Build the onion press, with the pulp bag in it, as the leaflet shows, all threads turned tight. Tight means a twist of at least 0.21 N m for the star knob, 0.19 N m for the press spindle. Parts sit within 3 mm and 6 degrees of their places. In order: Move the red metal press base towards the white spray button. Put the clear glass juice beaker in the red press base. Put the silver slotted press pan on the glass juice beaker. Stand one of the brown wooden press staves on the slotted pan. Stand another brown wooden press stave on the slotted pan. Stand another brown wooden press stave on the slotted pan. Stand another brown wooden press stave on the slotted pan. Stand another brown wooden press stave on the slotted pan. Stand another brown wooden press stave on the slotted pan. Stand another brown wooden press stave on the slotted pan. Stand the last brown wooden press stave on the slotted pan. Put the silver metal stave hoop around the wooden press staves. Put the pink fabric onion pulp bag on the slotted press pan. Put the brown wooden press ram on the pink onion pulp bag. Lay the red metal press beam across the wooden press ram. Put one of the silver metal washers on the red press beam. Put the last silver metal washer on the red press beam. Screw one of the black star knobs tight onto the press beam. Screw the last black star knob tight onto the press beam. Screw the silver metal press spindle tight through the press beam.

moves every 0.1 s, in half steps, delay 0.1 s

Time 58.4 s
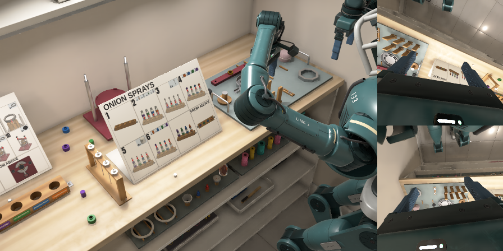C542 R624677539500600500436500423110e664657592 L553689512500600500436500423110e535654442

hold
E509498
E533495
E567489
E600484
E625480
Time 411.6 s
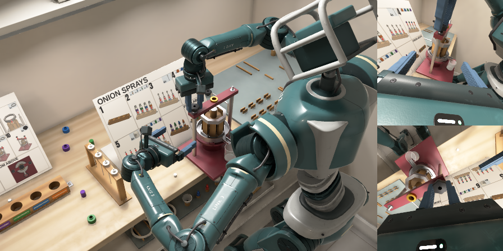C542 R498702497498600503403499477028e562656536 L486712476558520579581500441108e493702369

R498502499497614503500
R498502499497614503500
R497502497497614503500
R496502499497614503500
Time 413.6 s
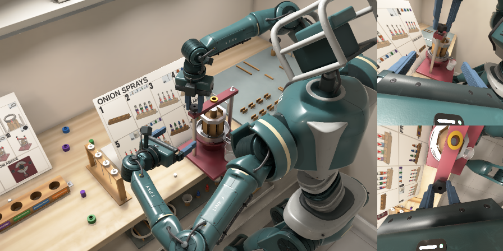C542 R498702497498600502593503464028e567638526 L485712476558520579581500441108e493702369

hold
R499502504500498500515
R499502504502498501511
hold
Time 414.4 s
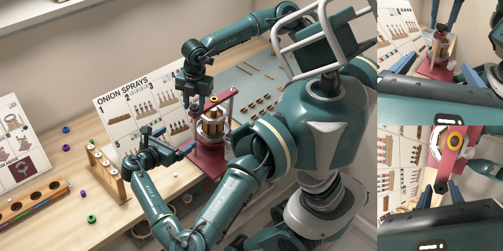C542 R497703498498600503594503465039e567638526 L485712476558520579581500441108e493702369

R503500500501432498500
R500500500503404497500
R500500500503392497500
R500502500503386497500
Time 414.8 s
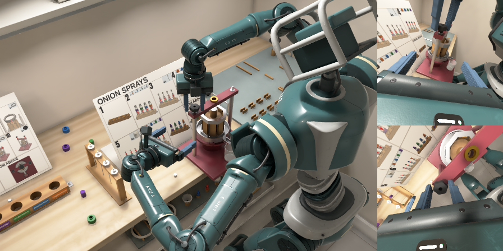C542 R497702498497600502596502528039e566642529 L485712476558520579581500441108e493702369

R502502501503386497500
R500500500503388497500
R500500500503388497500
R500500500501386498500
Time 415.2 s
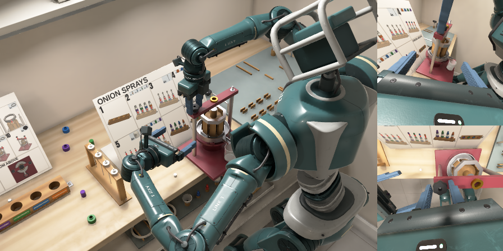C542 R497703498498600502544499590039e564647532 L485712476558520579581500441108e493702369

R500500500501386498500
R500500500503388497500
R500500500503388497500
R500500500503386497500
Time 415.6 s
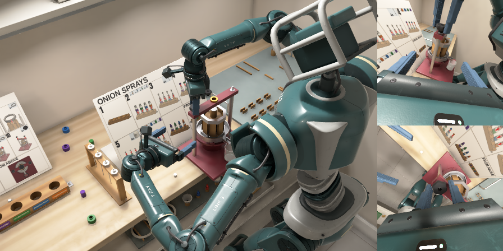C542 R497703498498600502464498593039e563651534 L485712476558520579581500441108e493702369

R499500502503386497500
R500500500503386497500
R500500497503386497500
R500500500503388497500
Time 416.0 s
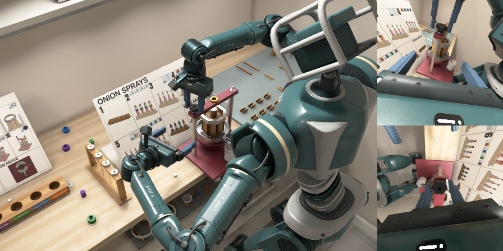C542 R497703497499600502407498536039e562655536 L485712476558520579581500441108e493702369

R500500500503388497500
R500502500503386497500
R500500500501386498500
R500500500501386498500
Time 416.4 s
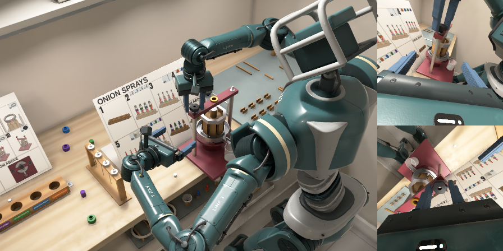C542 R497703497498600503410499457039e561658536 L485712476558520579581500441108e493702369

R500500500503386497500
R500500500503386497500
R500500500503386497500
R500500500503390497500
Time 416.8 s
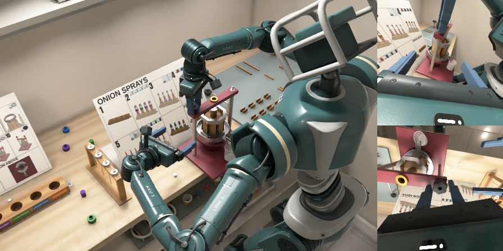C542 R498702497498600502471502404039e561660537 L485712476558520579581500441108e493702369

R500502500503418497500
R500502500501448498500
R498500499500474500500
hold
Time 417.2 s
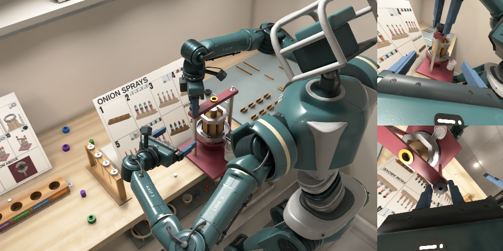C542 R498703498498600503515503401039e560661537 L485712476558520579581500441108e493702369

hold
R501500498500500500497
hold
R500500500500500500497
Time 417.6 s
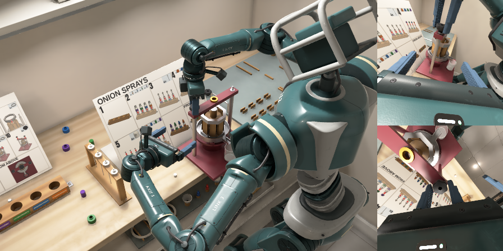C542 R498703497498600502515503401036e560661537 L485712476558520579581500441108e493702369

hold
R500500500500500500497
hold
R500500500500500500497
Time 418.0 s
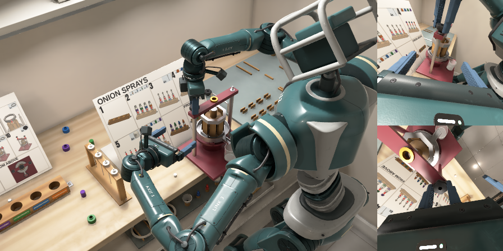C542 R498703497498600503515503401031e560661537 L485712476558520579581500441108e493702369

hold
R500500500500500500497
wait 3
R500500500500516500500
R500500500499536502500
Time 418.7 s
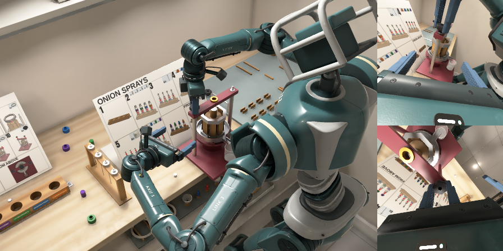C542 R498703497498600503511503401028e560661537 L485712476558520579581500441108e493702369

R500500500499568502500e504486501
R500500500499596502500
R500500500499612502500
R500500500497614503500
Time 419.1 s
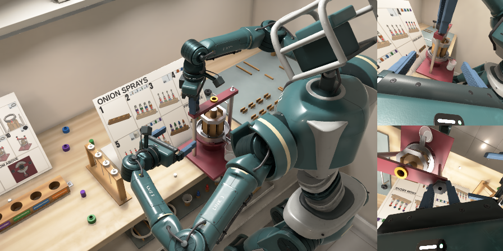C542 R498703497498600503451502413028e561659536 L485712476558520579581500441108e493702369

R500500500497614503500
R500500500497614503500
R500500500497614503500
R500500500497614503500
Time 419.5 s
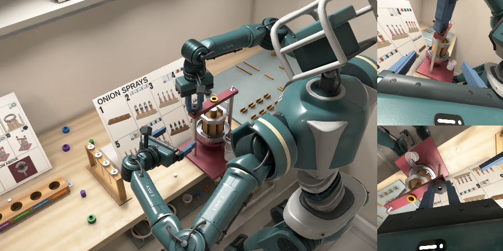C542 R498703497498600503403499477028e562656536 L485712476558520579581500441108e493702369

R498500499497614503500
R498500499497614503500
R498500499497612503500
R498500499497614503500
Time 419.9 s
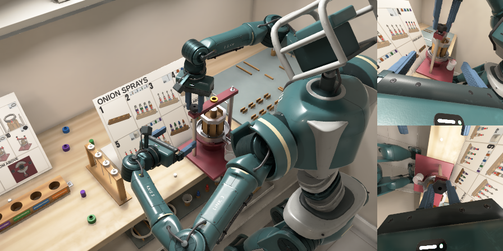C542 R497703497498600502417497556028e563654536 L486712476558520579581500441108e493702369

R498500499497614503500
R498500499497614503500e504478488
R497500500497614503500
R496498499497612503500
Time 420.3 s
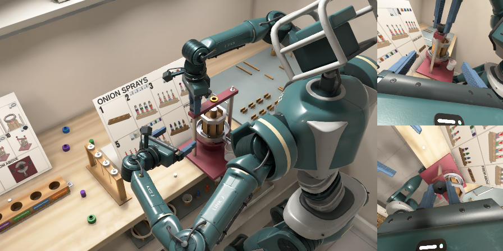C542 R498703498498600502485498599028e564650534 L485712476558520579581500441108e493702369

R497498500497614503500
R497498500497614503500
R497498500497614503500
R496498502497614503500
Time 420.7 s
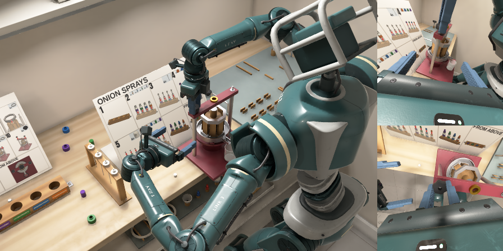C542 R498703498498600502562500578028e565646532 L485712476558520579581500441108e493702369

R496498502497614503500
R496498502497614503500
R497498503497614503500e508474478
R497498503499608502500
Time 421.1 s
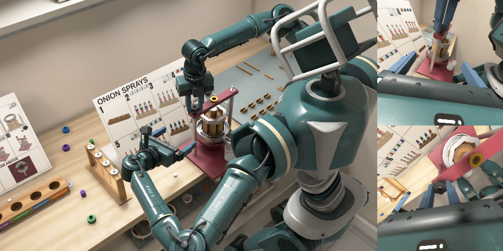C542 R498703498497600502600502507028e566641529 L485712476558520579581500441108e493702369

R497498503499584502500
R499500502499554502500
R499500502502526501500
hold
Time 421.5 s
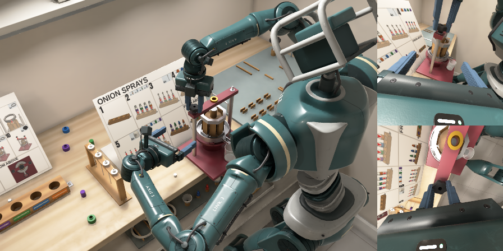C542 R498703498498600502593503464028e567639526 L485712476558520579581500441108e493702369

hold
R499500502500500500511
hold
hold
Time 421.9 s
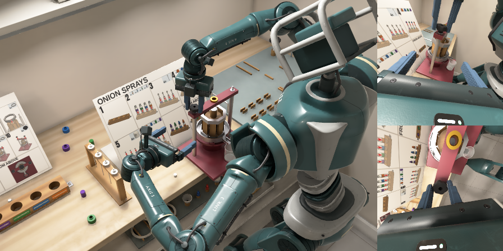C542 R497703498497600502593503463039e567639526 L485712476558520579581500441108e493702369

hold
R500500500500496500500
R500500500500484500500
R500498500500466500500
R500500500501434498500
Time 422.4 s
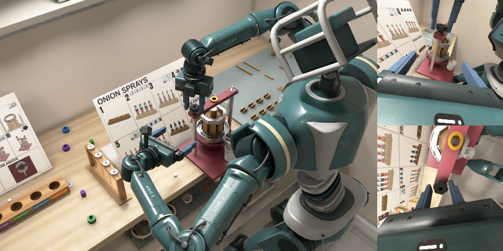C542 R497703498497600502596503471039e567639527 L485712476558520579581500441108e493702369

R500500500503404497500
R500500500503390497500
R500500500503388497500
R500500500503384497500
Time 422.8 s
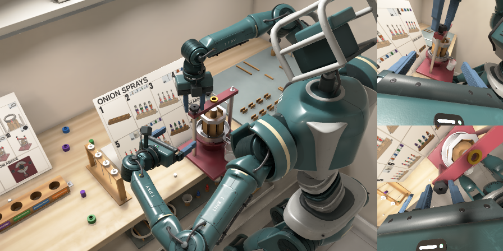C542 R497703498498600502593501538039e565644530 L485712476558520579581500441108e493702369

R500500500503386497500
R500500500501386498500
R500502500501386498500
R500502500503386497500
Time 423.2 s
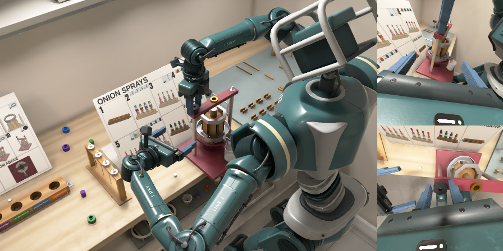C542 R497703498498600501535499594039e564649533 L485712476558520579581500441108e493702369

R500500500503386497500
R500500500501386498500
R502500501501388498500
R502500501503386497500
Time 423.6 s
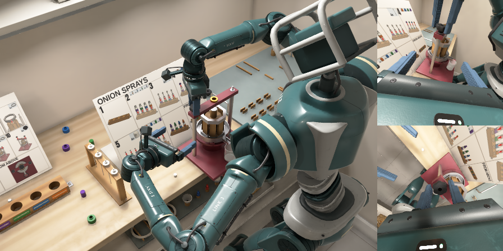C542 R497703498498600502454498589039e563653535 L485712476558520579581500441108e493702369

R500500500503386497500
R498500499503386497500
R500500500503388497500e497506503
R500500500501388498500
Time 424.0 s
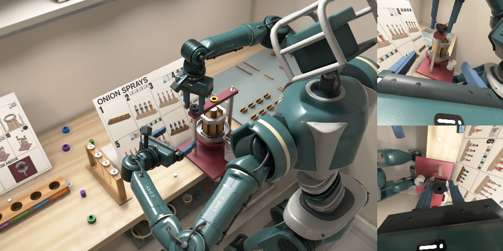C542 R497703497499600502404498527039e562655536 L485712476558520579581500441108e493702369

R500500500501386498500
R500500500503386497500
R500500500503386497500
R500500500503388497500
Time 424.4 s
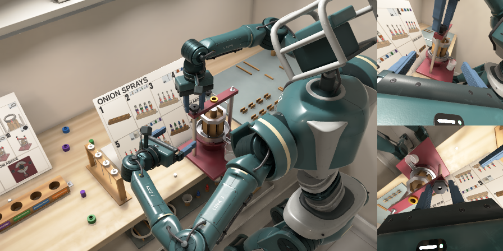C542 R497703497499600503415500447039e561658536 L485712476558520579581500441108e493702369

R500500500503388497500
R500500500501388498500
R500500500501390498500
R500500500501416498500
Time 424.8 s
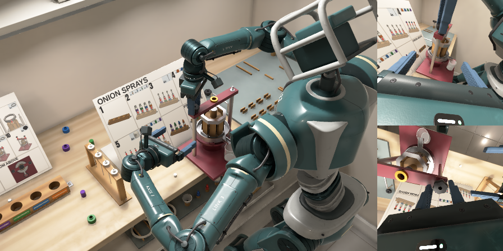C542 R498703498498600502481502402039e561660537 L485712476558520579581500441108e493702369

R500500500501448498500
R500500500501476498500
hold
R500500500500498500500
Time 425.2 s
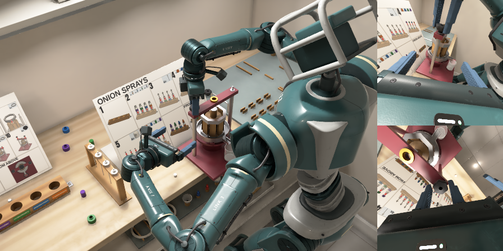C542 R498703498498600502514503401039e560661537 L485712476558520579581500441108e493702369

R500500500500500500497
hold
R501500498500500500497
R501500498500500500497
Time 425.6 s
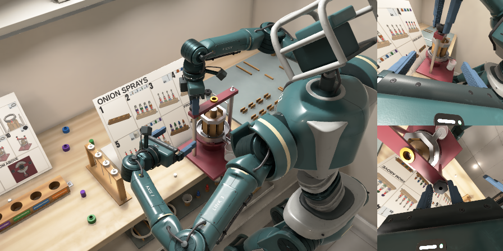C542 R498703498498600502515503401035e560661537 L485712476558520579581500441108e493702369

R500500500500500500497
R499500502500500500497
R500500500500500500497
R500500500500500500497
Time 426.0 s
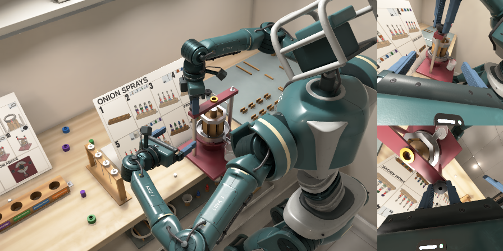C542 R498703497498600502515503401029e560661537 L485712476558520579581500441108e493702369

R500500500500500500497
hold
R499500502502500501497
hold
hold
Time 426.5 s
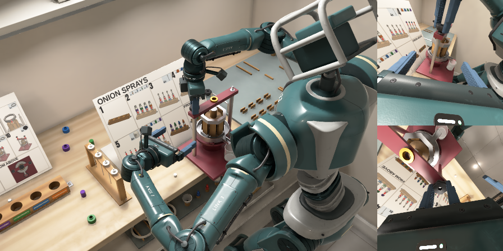C542 R498703497498600503515503401028e560661537 L485712476558520579581500441108e493702369

R499500502500516500497
R500502500499536502500
R500502500499568502500
R499502502499598502500
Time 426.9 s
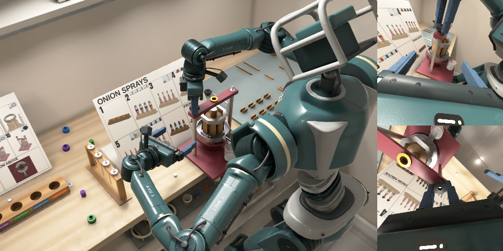C542 R498703497498600503489502401028e561660537 L485712476558520579581500441108e493702369

R499502502497612503500
R499500502497614503500
R499500502497614503500
R500500500497614503500
